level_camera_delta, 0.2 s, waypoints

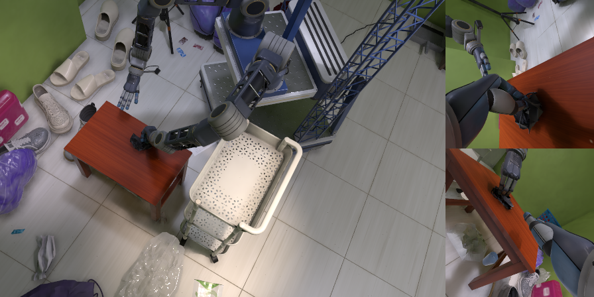R -175 1461 878, -8 96 -26, -29 -27 -92, 25, tips 46 87 62, 22 121 81, 3 129 86, -15 122 82. L -93 1465 682, -36 93 -9, 25 0 -97, 0, tips 11 -35 104, 15 -42 105, 4 -39 104, -10 -38 102. Camera 1842, 14 90 41, 99 -16 0

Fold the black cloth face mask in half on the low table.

R500500500500500500499t500500500i500500500m500500500r500500499 L500500500t504483493i501512495m500502499r500500500
